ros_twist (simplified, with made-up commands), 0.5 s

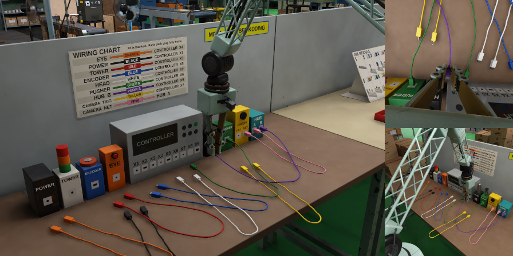R 172 -777 922, -1 -5 -100, 100 -8 0, 15. Base. Camera 1041 233 1540, -56 -74 -37, -79 61 -2

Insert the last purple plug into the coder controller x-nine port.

twist: {linear: {x: 0.043, y: -0.041, z: -0.002}, angular: {x: 0.00, y: -0.01, z: 0.13}}
gripper: {position: 0.000}
cmd_vel: {linear: {x: 0.000, y: 0.000}, angular: {z: 0.000}}
